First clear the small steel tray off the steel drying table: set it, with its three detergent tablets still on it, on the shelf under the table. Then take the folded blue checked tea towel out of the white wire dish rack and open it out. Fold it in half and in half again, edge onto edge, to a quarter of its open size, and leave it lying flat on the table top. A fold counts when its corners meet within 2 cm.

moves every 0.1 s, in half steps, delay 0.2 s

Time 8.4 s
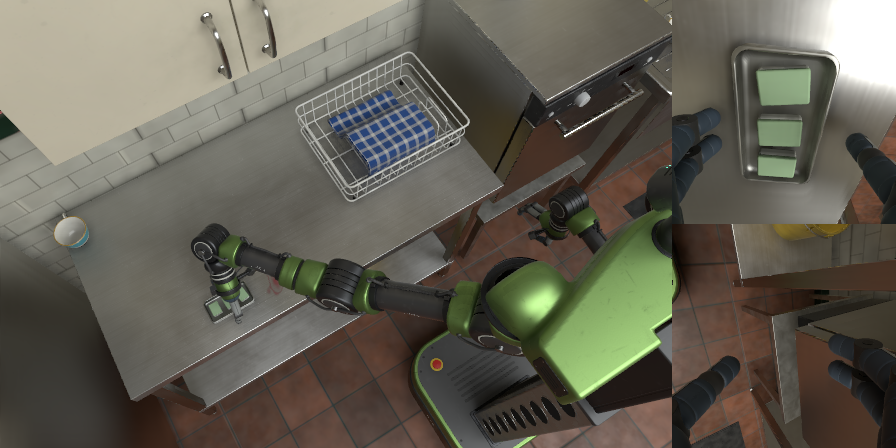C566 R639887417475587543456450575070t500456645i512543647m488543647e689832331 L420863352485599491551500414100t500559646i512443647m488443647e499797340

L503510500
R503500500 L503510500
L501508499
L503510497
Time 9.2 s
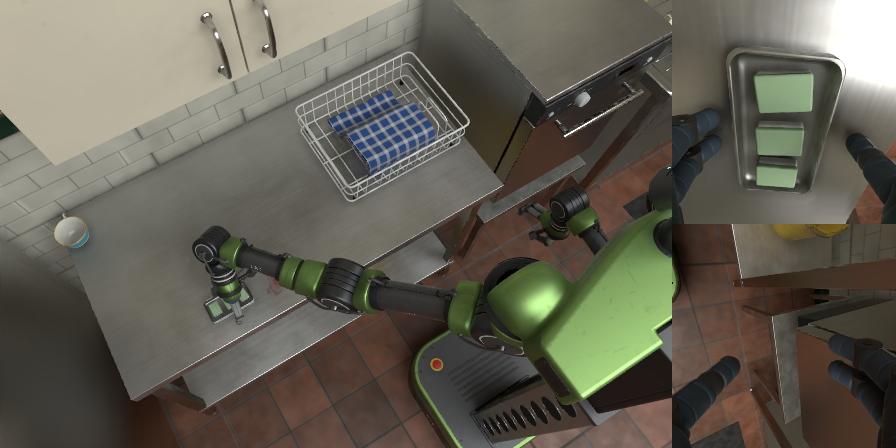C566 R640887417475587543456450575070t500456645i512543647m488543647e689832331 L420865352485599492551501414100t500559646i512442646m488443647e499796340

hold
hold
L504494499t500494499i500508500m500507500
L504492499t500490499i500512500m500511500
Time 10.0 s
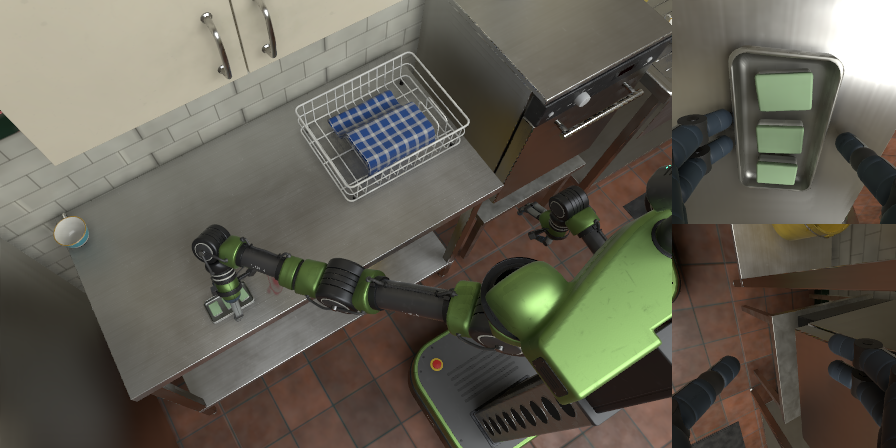C566 R639887417475587543456450575070t500456645i512543647m488543647e689832331 L420865352485599491551500414080t500549646i512452646m488452647e499796340

L503498497t500501500i500500501m500501500
Lt500502500i500499500m500499500
hold
hold
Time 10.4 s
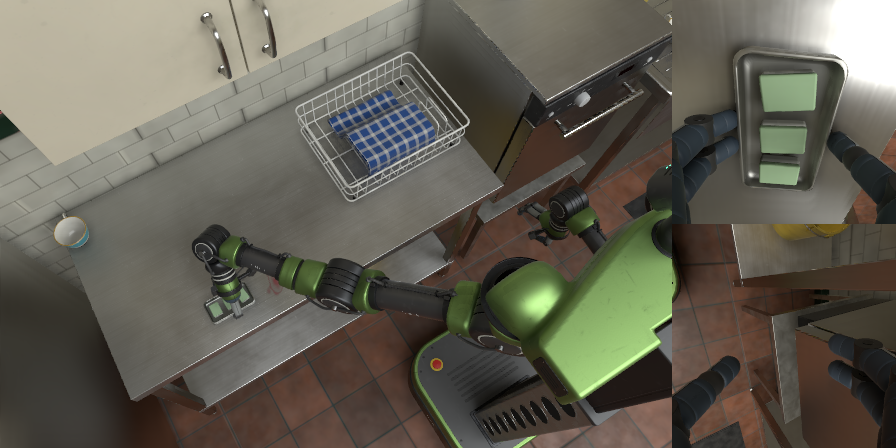C566 R639887417475587543456450575070t500456645i512543647m488543647e689832331 L420865352485599491551500414072t500545646i512456647m488456647e499796340

hold
L501496499
hold
hold
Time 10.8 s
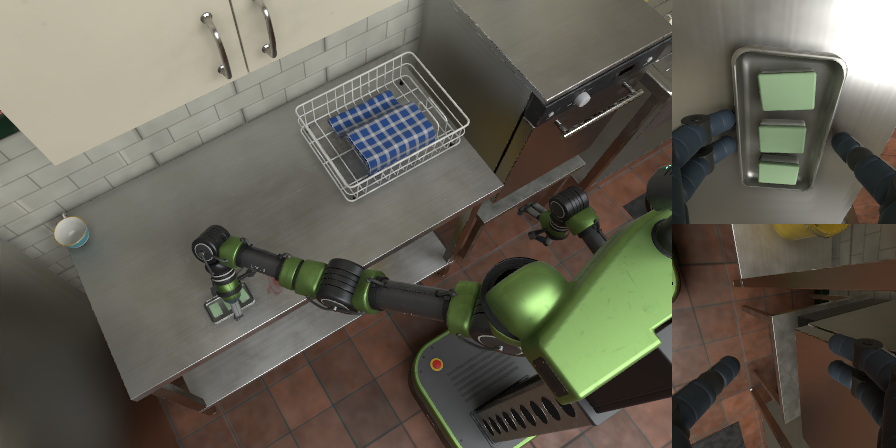C566 R639887417475587543456450575070t500456645i512543647m488543647e689832331 L420865352485599491551500414076t500547646i512454647m488454647e499796340

hold
Lt500496500i500504500m500504500
Lt500495500i500505500m500505500
Lt500495500i500505500
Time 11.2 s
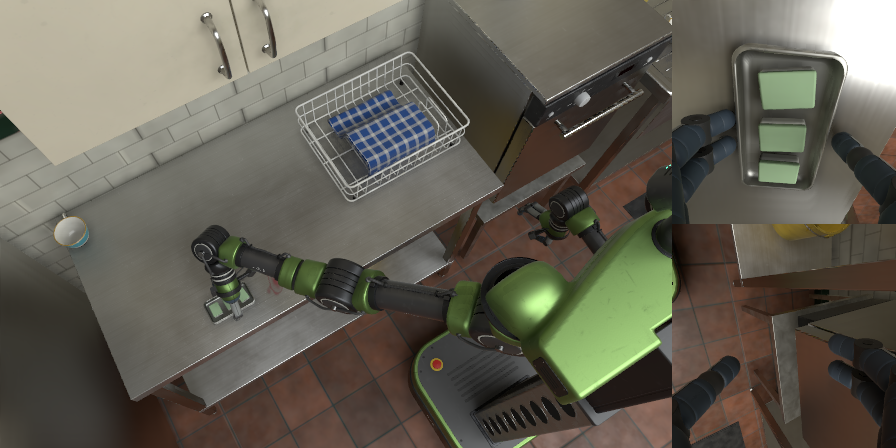C566 R639887417475587543456450575070t500456645i512543647m488543647e689832331 L420864352485599491551500414076t500547646i512454647m488454647e499796340

Lt500495500i500505500m500505500
Lt500499500i500501500m500500499
Lt500495500i500504500m500504500
Lt500490499i500508500m500508500
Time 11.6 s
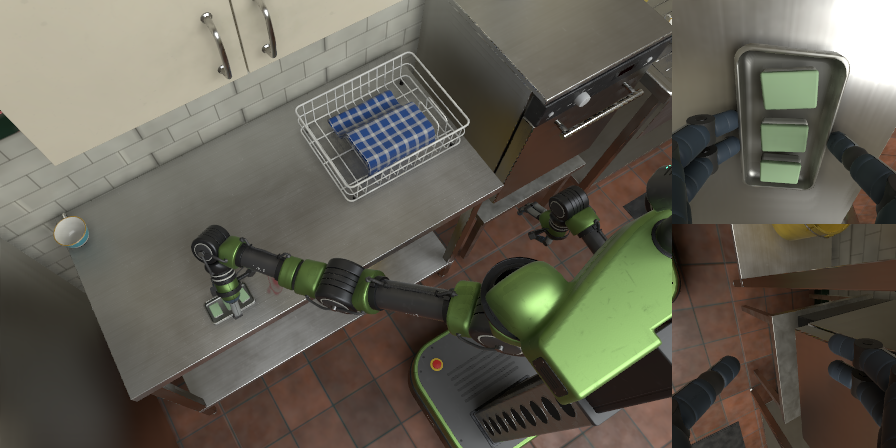C566 R639887417475587543456450575070t500456645i512543647m488543647e689832331 L420864352485599491551500414068t500543646i512458647m488458647e499796340

Lt500486498i500511499m500511499
hold
Lt500486498i500512499m500512499
hold
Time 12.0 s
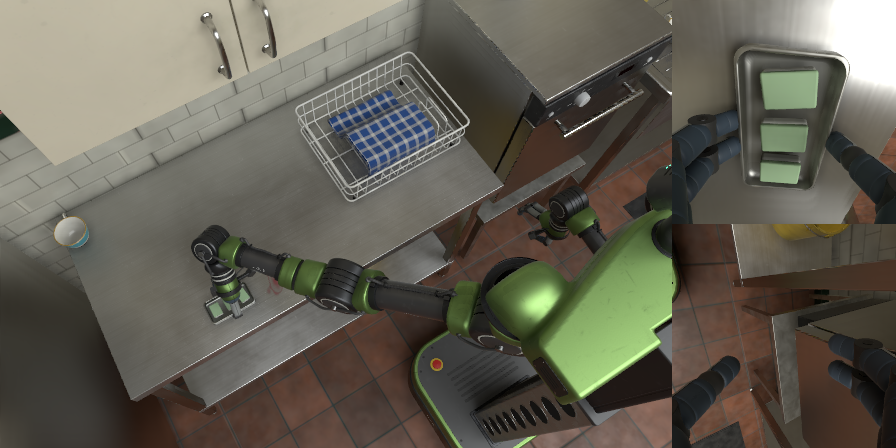C566 R639887417475587543456450575070t500456645i512543647m488543647e689832331 L420864352485599491551500414065t500541645i512459647m488459647e499796340

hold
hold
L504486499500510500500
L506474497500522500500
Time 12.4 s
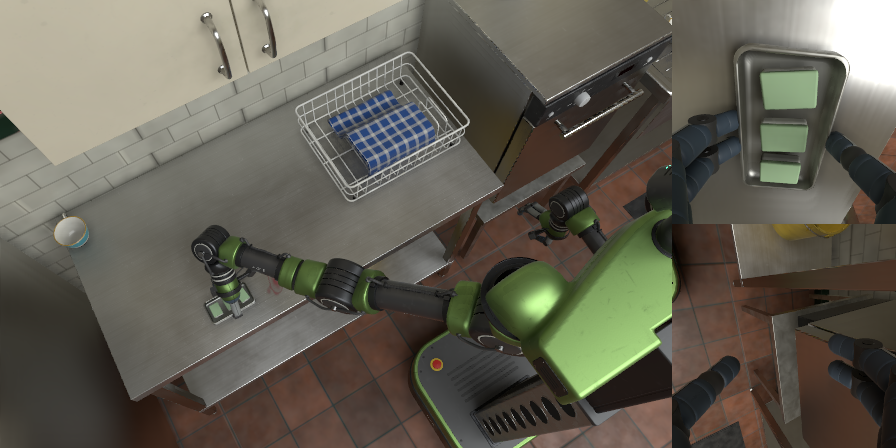C566 R639887417475587543456450575070t500456645i512543647m488543647e689832331 L420864352485599491551500414065t500541645i512459647m488459647e499796340

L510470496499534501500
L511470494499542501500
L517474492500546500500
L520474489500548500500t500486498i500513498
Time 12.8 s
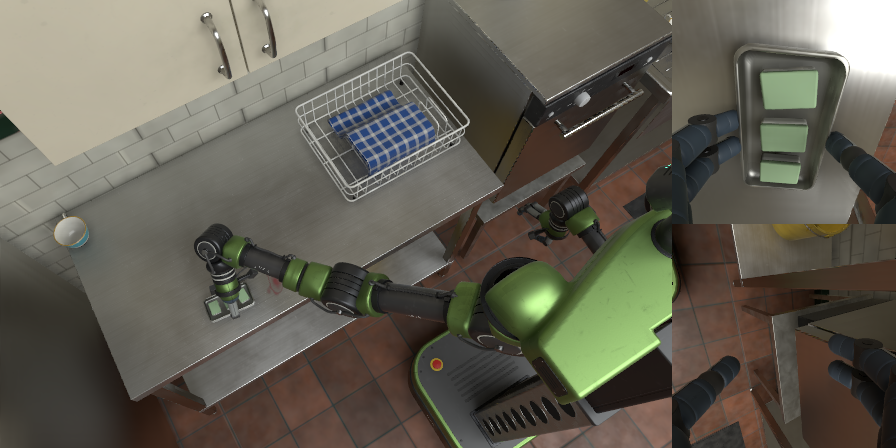C566 R639887417475587543456450575070t500456645i512543647m488543647e689832331 L421861352484599493539500408065t500541645i512459647m488459647e502801339

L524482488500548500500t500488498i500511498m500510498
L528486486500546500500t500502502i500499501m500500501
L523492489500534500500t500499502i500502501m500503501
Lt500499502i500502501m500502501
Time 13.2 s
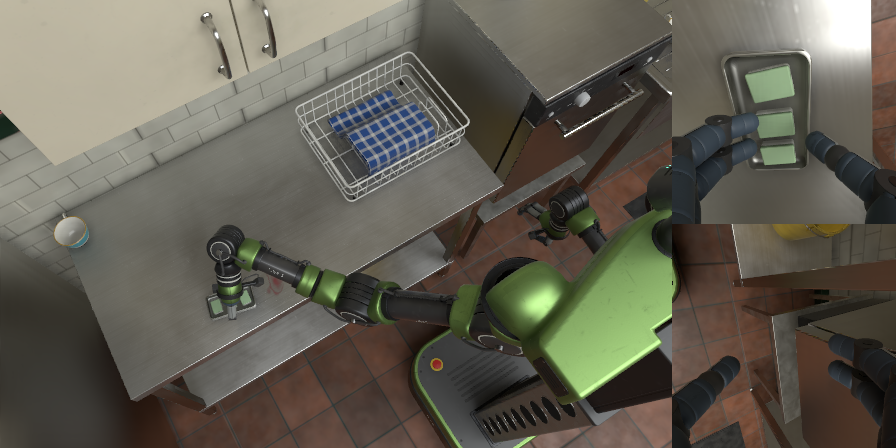C566 R639887417475587543456450575070t500456645i512543647m488543647e689832331 L424858350483599498512500401033t500524643i512474645m488473645e509811337

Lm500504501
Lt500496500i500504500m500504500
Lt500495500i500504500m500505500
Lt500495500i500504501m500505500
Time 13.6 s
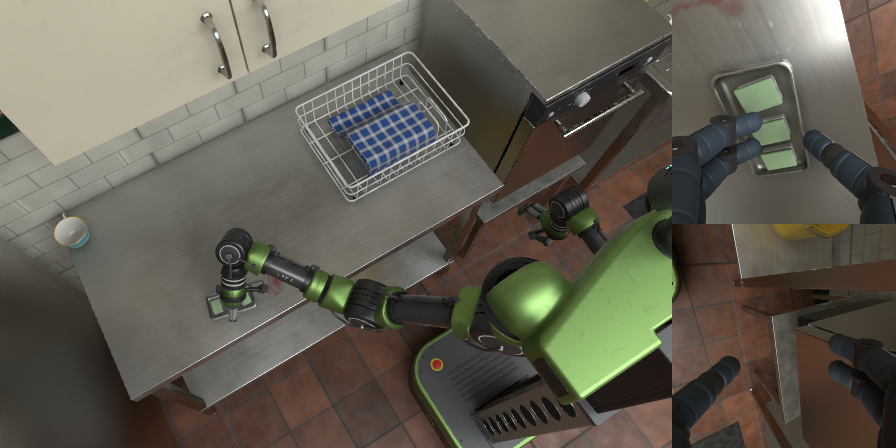C566 R639887417475587543456450575070t500456645i512543647m488543647e689832331 L426857349483599500501500400031t500523645i512475646m488475647e514816335

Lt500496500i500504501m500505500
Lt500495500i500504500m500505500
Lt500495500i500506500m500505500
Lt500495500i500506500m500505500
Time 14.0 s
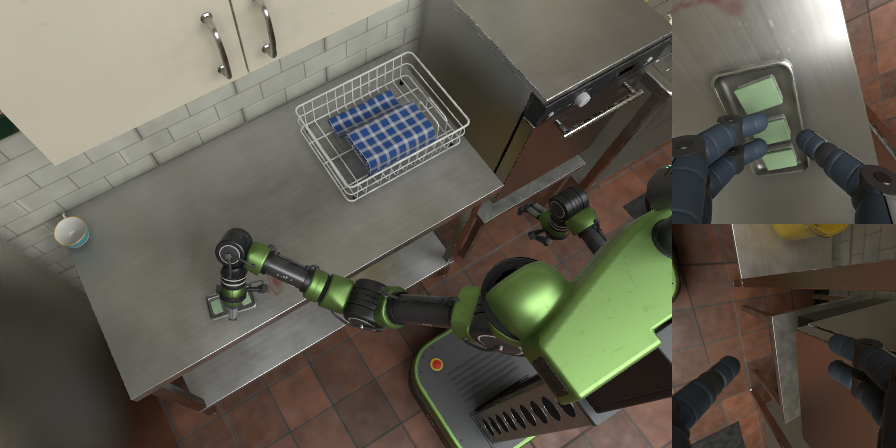C566 R639887417475587543456450575070t500456645i512543647m488543647e689832331 L426857349483599500501500400021t500518645i512479647m488481647e514816335

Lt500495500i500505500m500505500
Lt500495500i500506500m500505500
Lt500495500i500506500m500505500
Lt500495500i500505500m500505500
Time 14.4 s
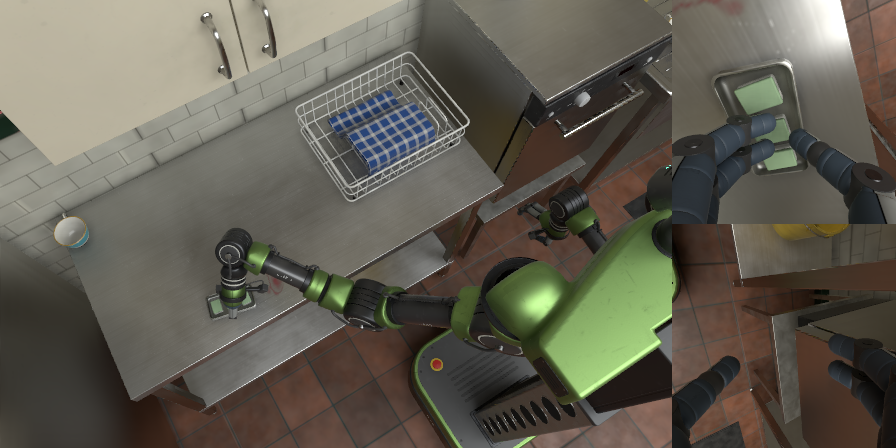C566 R639887417475587543456450575070t500456645i512543647m488543647e689832331 L426857349483599500501500400009t500512645i512486647m488486647e514816335

L503498500500498500500t500508500i500495500m500495500
L497500503500488497500t500518500i500485500m500485500
L491500508501478496500t500525500i500477500m500477500
L483502514502470493500t500527500i500473500m500473500
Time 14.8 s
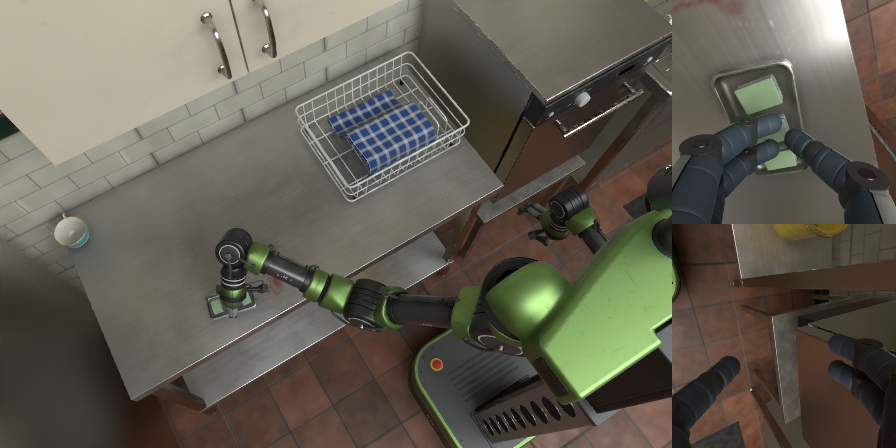C566 R639887417475587543456450575070t500456645i512543647m488543647e689832331 L426857349483599500502500400008t500512645i512488647m488488647e514816335

L480504514502468493500t500527500i500472500m500472500
L481502512502468493500t500523500i500477500m500477500
L489500508500472494500i500485499m500485499
L496498504501480496500i500493499
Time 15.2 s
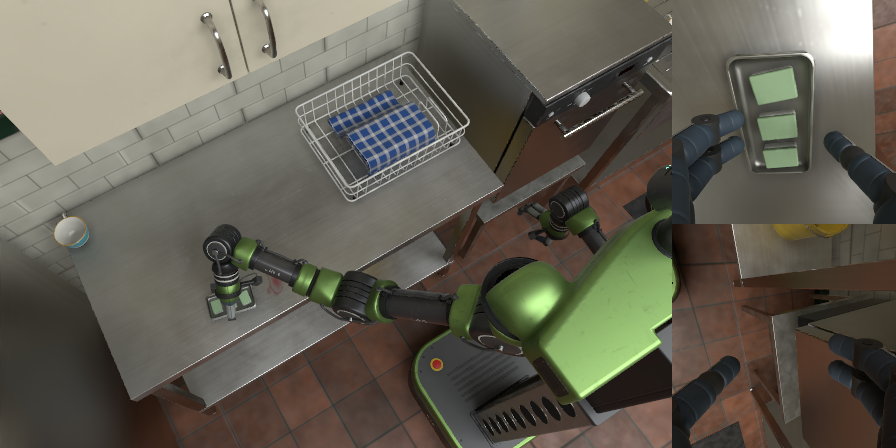C566 R639887417475587543456450575070t500456645i512543647m488543647e689832331 L422858351487599498518500402071t500545646i512456648m488456647e508809337

hold
hold
L503498500500500500500
hold
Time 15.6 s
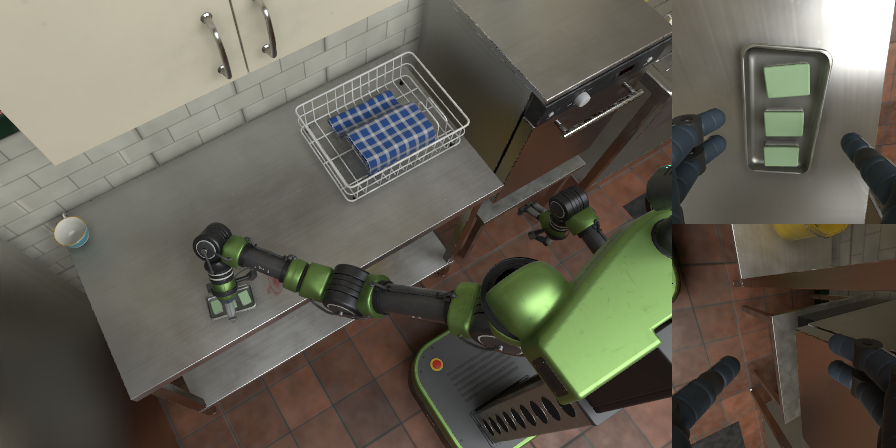C566 R639887417475587543456450575070t500456645i512543647m488543647e689832331 L421859352490599497529500404092t500555646i512446647m488446646e502802339

hold
hold
hold
L503510500500498497500t500496500i500504500m500504500
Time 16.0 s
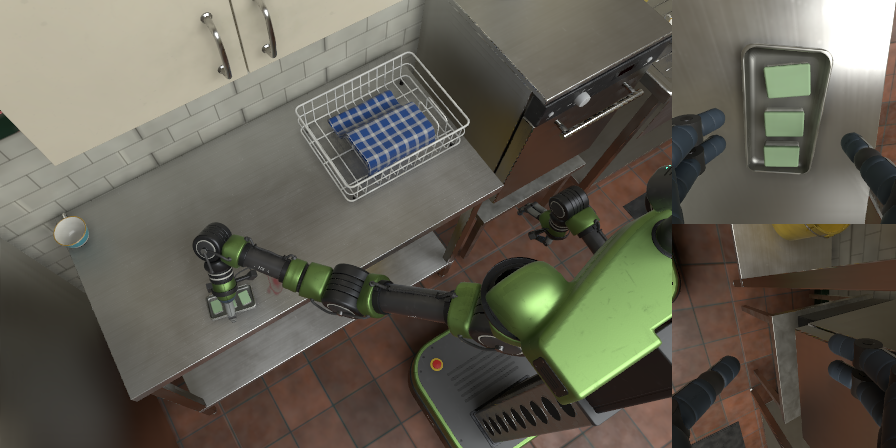C566 R639887417475587543456450575070t500456645i512543647m488543647e689832331 L421859352490599497529500404092t500555646i512446647m488446646e502801339

L501524499501498496500t500497500i500503500
L501534499502496493500t500498500i500503500
L500534497504496493500t500497500i500503500m500503500
L501522499503496494500t500491500i500507500m500507500
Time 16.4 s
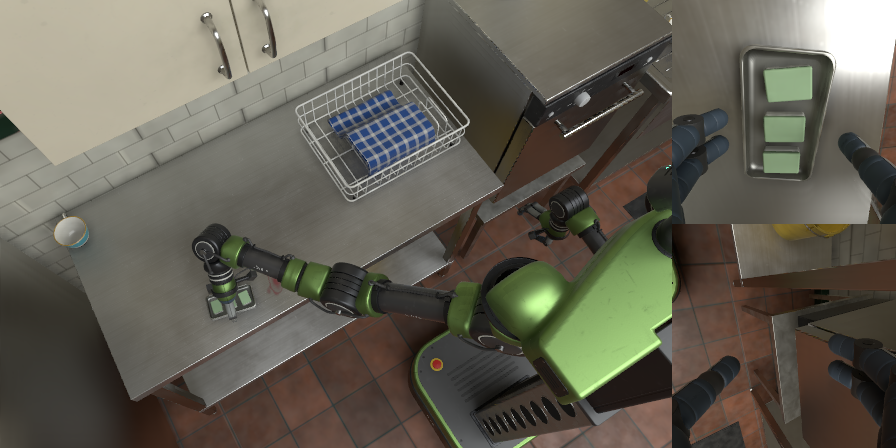C566 R639887417475587543456450575070t500456645i512543647m488543647e689832331 L421861352492600497529500404087t500552646i512449647m488449646e501800339

Lt500498500i500502500m500502500
Lt500502500i500499500m500499500
Li500497500m500497500
hold
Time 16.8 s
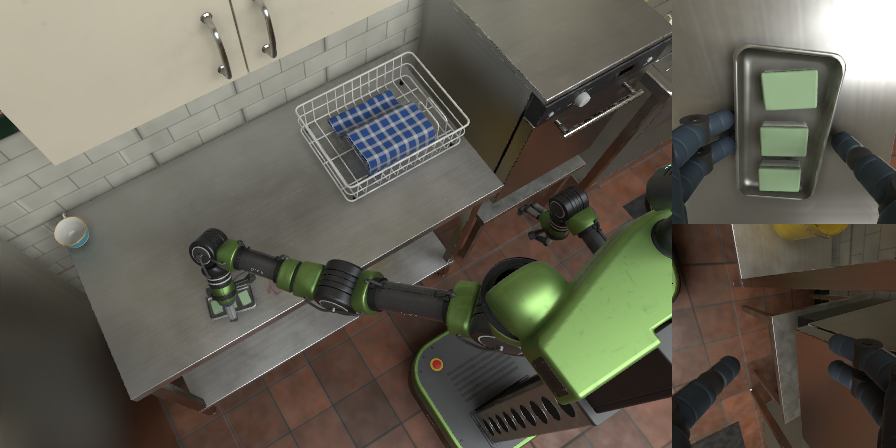C566 R639887417475587543456450575070t500456645i512543647m488543647e689832331 L421865352495600498531500405078t500548646i512453647m488453646e498795339

hold
Lt500496500i500505500m500505500
hold
Li500505500m500505500
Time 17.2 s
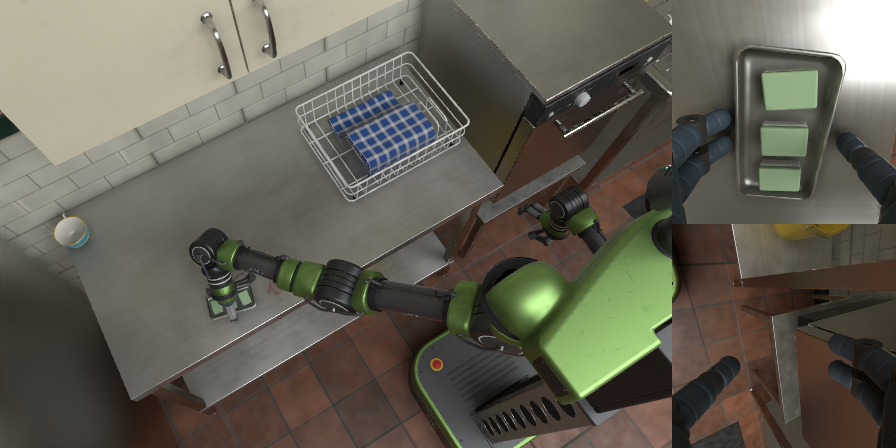C566 R639887417475587543456450575070t500456645i512543647m488543647e689832331 L421865352495600498531500405083t500551646i512451647m488451646e498795339

Lt500496500i500505500m500505500
Lt500496500i500505500m500505500
Lt500496500i500505500m500505500
Lt500496500i500505500m500505500
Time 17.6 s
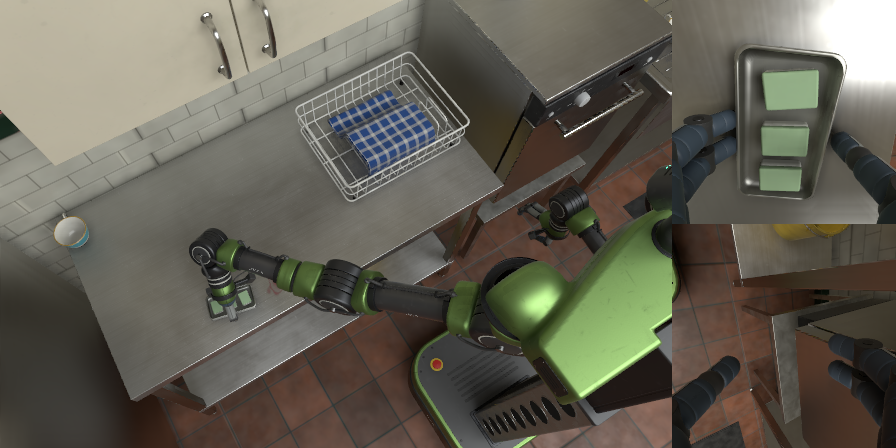C566 R639887417475587543456450575070t500456645i512543647m488543647e689832331 L421865352495600498531500405072t500546646i512457647m488457646e498795339

Lt500500499i500501500m500500501
Lt500495499i500504500m500504500
Lt500488498i500508499m500509499
Lt500483498i500512498m500513498
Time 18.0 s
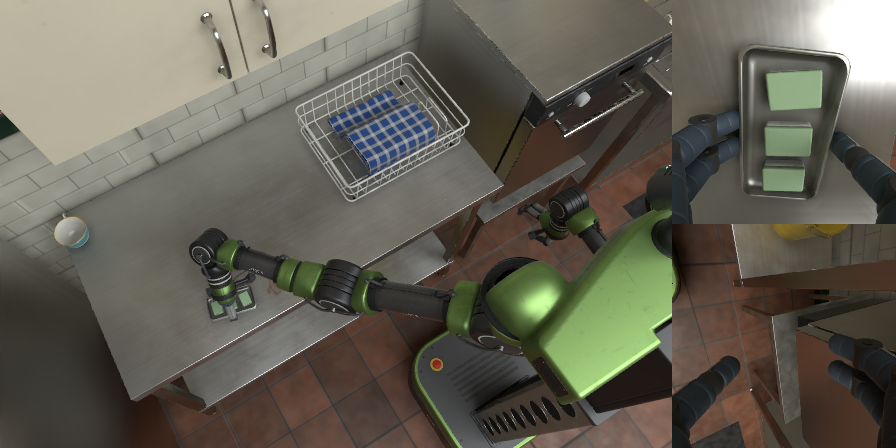C566 R639887417475587543456450575070t500456645i512543647m488543647e689832331 L421865352495600498531500405068t500544645i512459647m488459647e498795339

hold
Lt500483498i500514498m500514498
hold
hold
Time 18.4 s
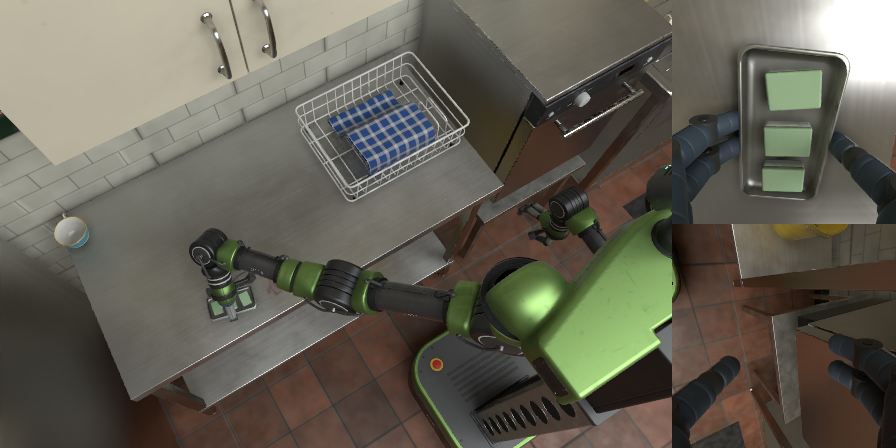C566 R639887417475587543456450575070t500456645i512543647m488543647e689832331 L421865352495600498531500405065t500542645i512460646m488460647e498795339

hold
hold
L503496500
hold
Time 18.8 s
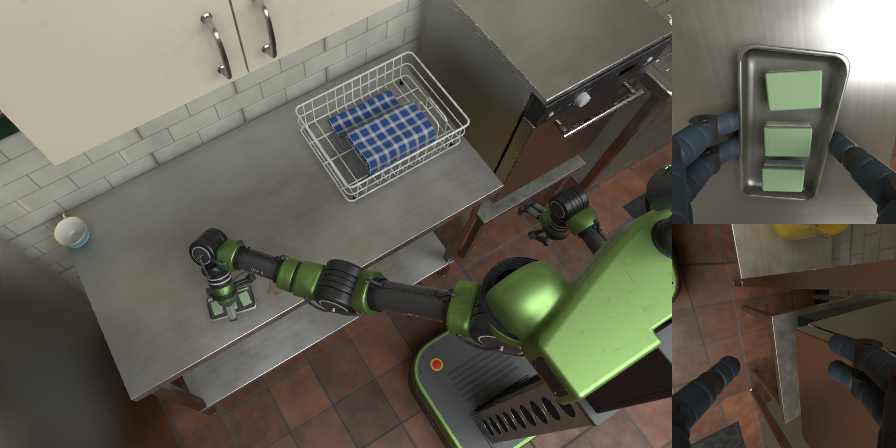C566 R639887417475587543456450575070t500456645i512543647m488543647e689832331 L421865352495600498531500405065t500542645i512460646m488460646e498795339

hold
L503496500
hold
hold
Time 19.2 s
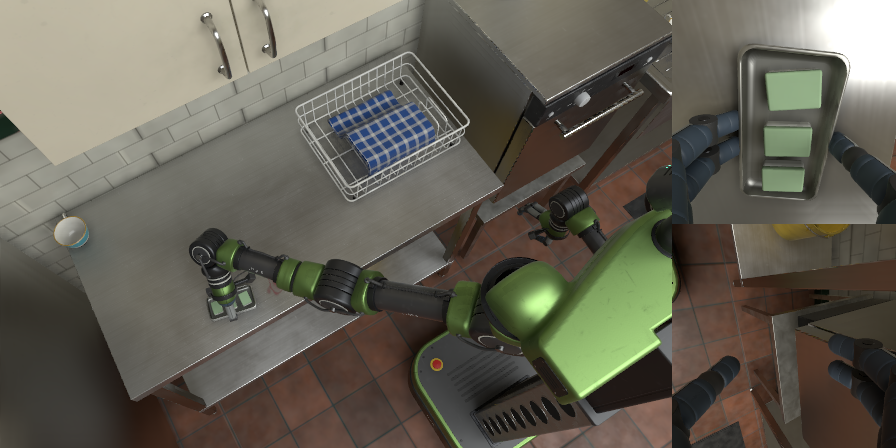C566 R639887417475587543456450575070t500456645i512543647m488543647e689832331 L421865352495600498531500405065t500542645i512460646m488460646e498795339

L504482499500506500500
L509470497500514500500
L511464494500524500500
L517466492500534500500
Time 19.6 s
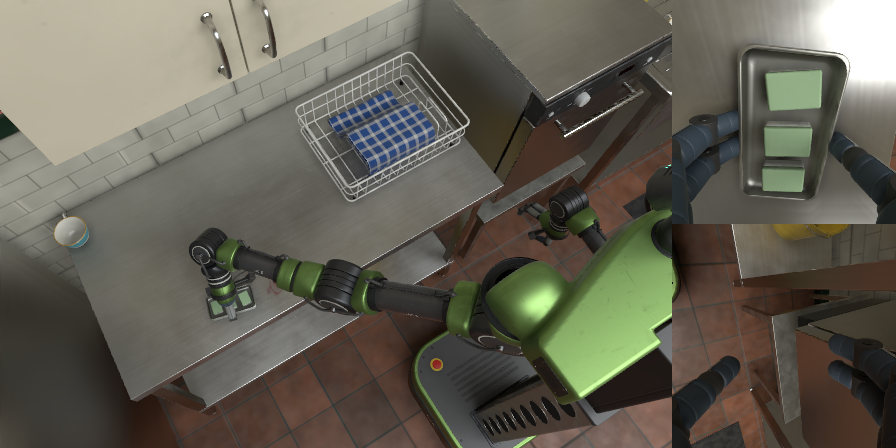C566 R639887417475587543456450575070t500456645i512543647m488543647e689832331 L421864352495600498530500405065t500542645i512460646m488460646e498795339

L527470488500542500500
L537476483499546501500
L545484481499546501500
L551488478500548500500
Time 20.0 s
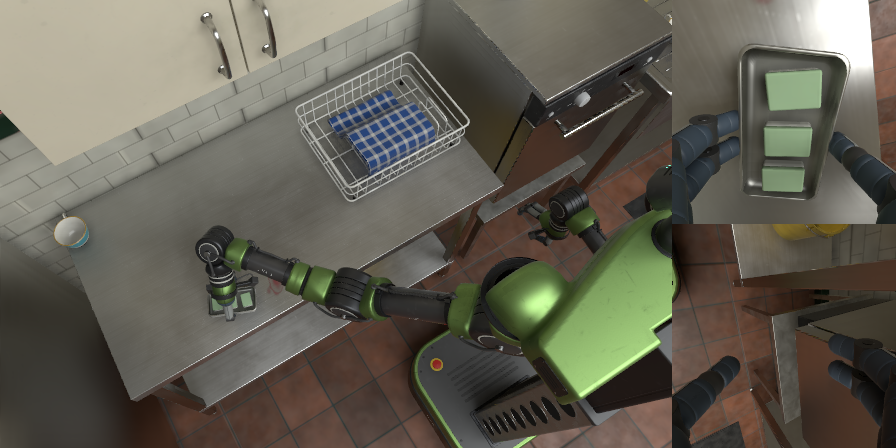C566 R639887417475587543456450575070t500456645i512543647m488543647e689832331 L424859351495600500510500401065t500542645i512460646m488460646e504804338

L557492475500548500500
L563494472500548500500
L571494470500546500500
L578494466500546500500
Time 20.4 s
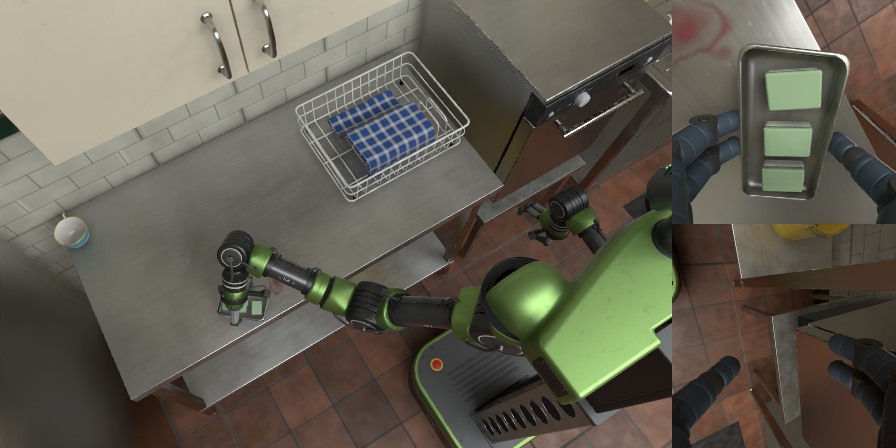C566 R639887417475587543456450575070t500456645i512543647m488543647e689832331 L432858347495600501482500402065t500542645i512460646m488460646e515817334

L588494462500546500500
L597494459500546500500
L607494455500542500500
L614494451500540500500
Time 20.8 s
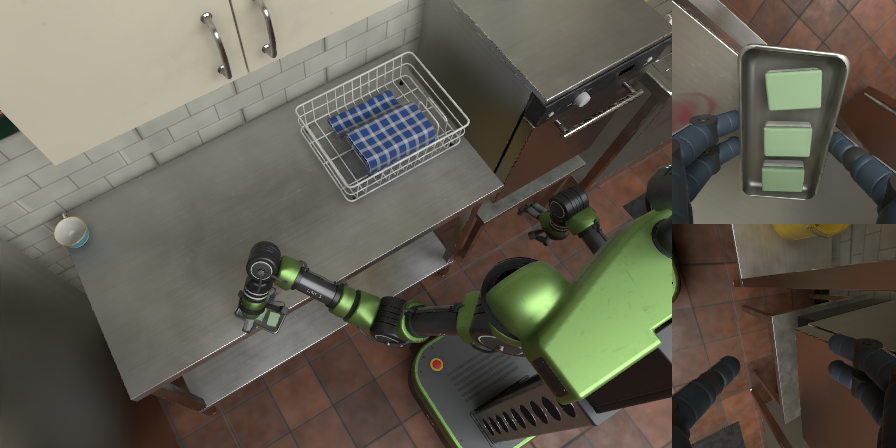C566 R639887417475587543456450575070t500456645i512543647m488543647e689832331 L445857342495600503456500410065t500542645i512460646m488460646e529828328

L617496448500538500500
L617496448499536499500
L602496456499532499500
L582496464500526500500
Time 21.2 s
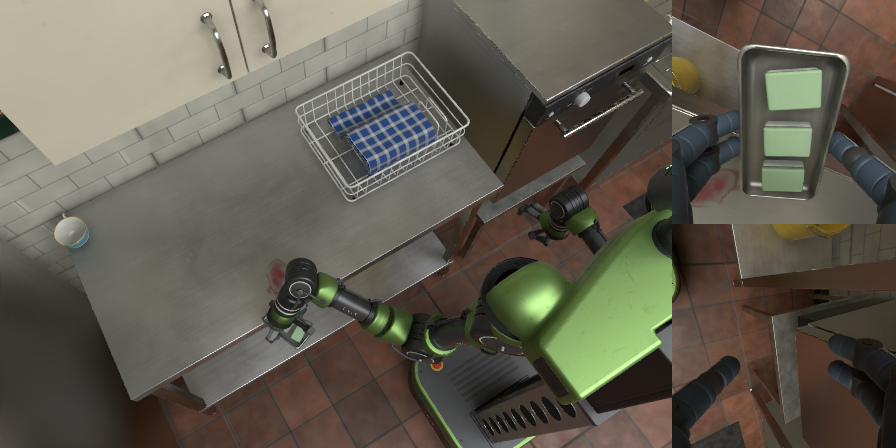C566 R639887417475587543456450575070t500456645i512543647m488543647e689832331 L464857334496600504436500423065t500542645i512460646m488460646e548837320

L551496478
hold
L507498496
L501500499499500499500
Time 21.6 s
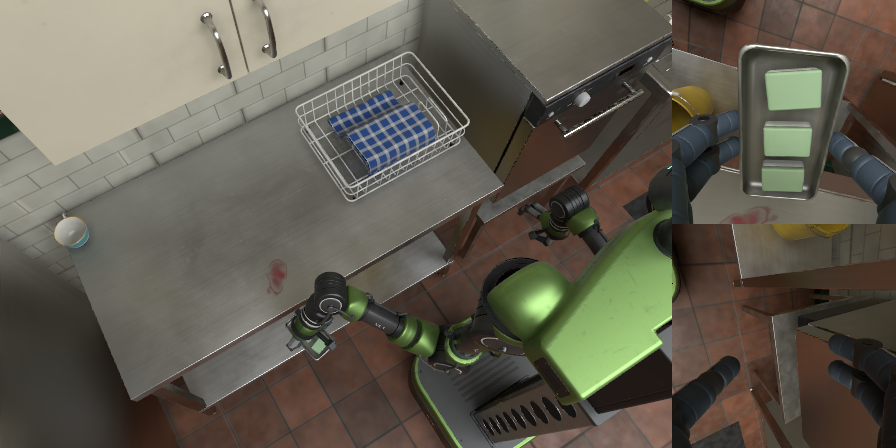C566 R640887417475587543456450575070t500456645i512543647m488543647e689832332 L477856328496600504426500433065t500542645i512460646m488460646e564840314

hold
hold
R501502499 L503500500
R501508499e500510500 L501506499e500510500
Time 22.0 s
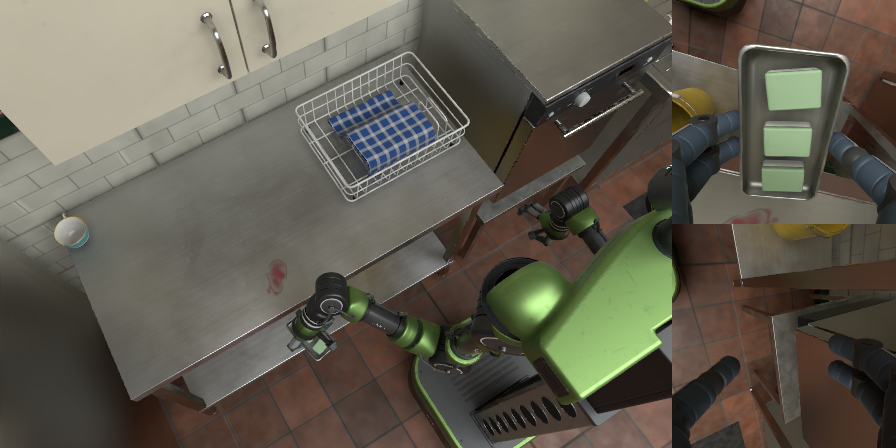C566 R639887417475587543456450575070t500456645i512543647m488543647e689832332 L477856328497600504426500433065t500542645i512460646m488460646e564841314

R501520499e500520500 L501518499e500520500
R503532500e500534500 L501530499e500536500
R503544500e500544500 L501542499e500544500
R503556500e500550500 L503554500e504550499
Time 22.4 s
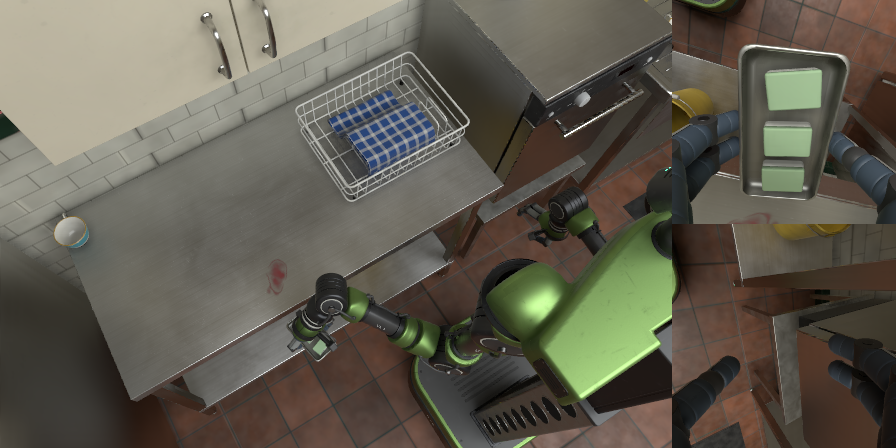C566 R640889417475587543456450575070t500456645i512543647m488543647e689833332 L477858328497600504426500433065t500542645i512460646m488460646e564842314

R501564499e500552500 L503562500e507552499
R501560499e500552500 L503558500e504552499
R500554500e500552500 L501552499e501552499
R500550500e500552500 L500548500e500552500
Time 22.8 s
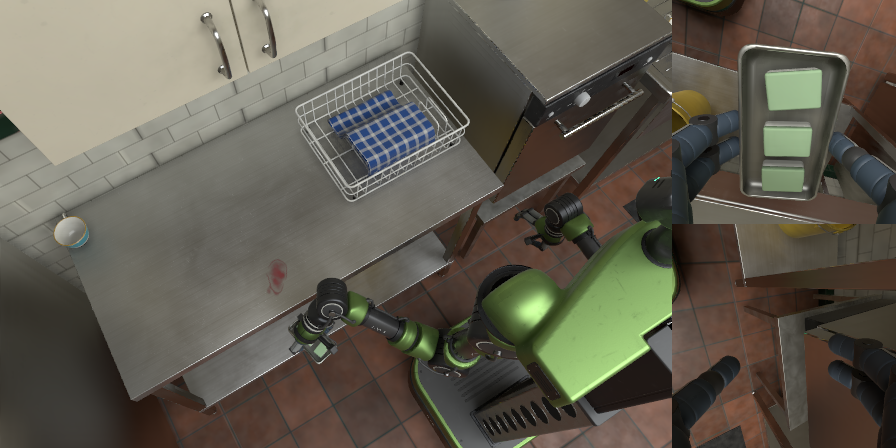C566 R640899417475587543456450575070t500456645i512543647m488543647e689841331 L477868328497600504426500433065t500542645i512460646m488460646e565850314

R500548500e500552500 L500546500e500552500
R501550499e500552500 L500550500e500552500
R501552499e500552500 L501552499e501552499
R501552499e500552500 L501550499e501552499
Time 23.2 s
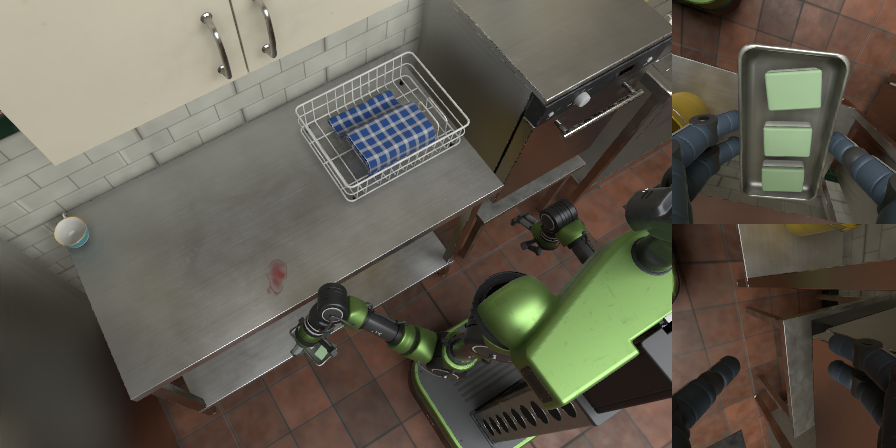C566 R639908417475587543456450575070t500456645i512543647m488543647e689849332 L477877328497600504426500433065t500542645i512460646m488460646e565858313

R503550500e500552500 L501548499e500552500
R503550500e500552500 L501548499e500552500
R503550500e500552500 L501548499e500552500
R500552500e500552500 L503548500e500552500
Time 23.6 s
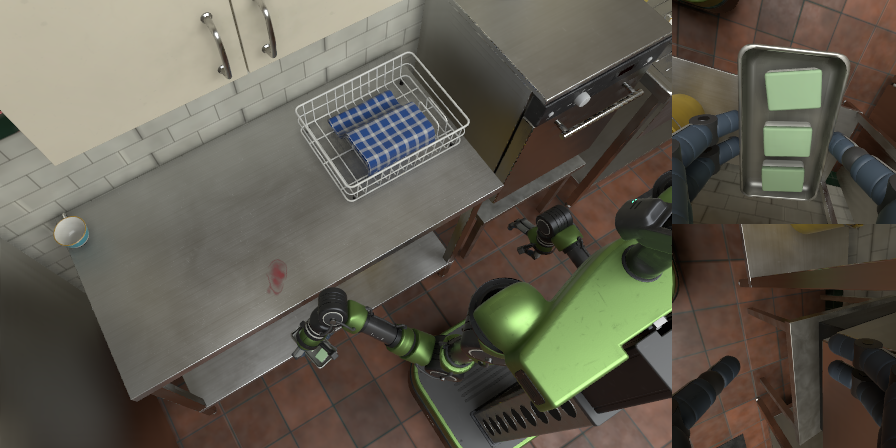C566 R640917417475587543456450575070t500456645i512543647m488543647e689858331 L477886328497600504426500433065t500542645i512460646m488460646e565867313

R500552500e500552500 L503548500e500552500
R500552500e500552500 L503550500e500552500
R501550499e500552500 L501550499e500552500
R501550499e500552500 L501550499e500552500
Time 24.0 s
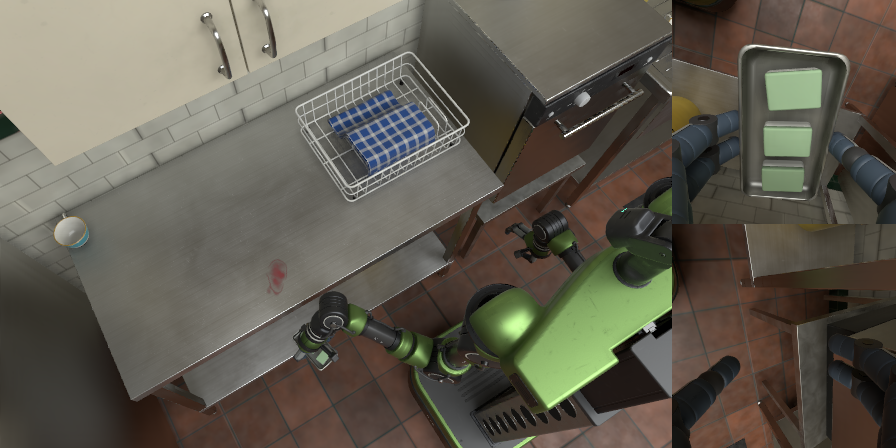C566 R640926417475587543456450575070t500456645i512543647m488543647e689867332 L477894328497600504426500433065t500542645i512460646m488460646e565876313

R501550499e500552500 L501548499e500552500
R501550499e500552500 L500548500e500552500
R501550499e500552500 L500548500e500552500
R501546499e500552500 L500546500e499552501
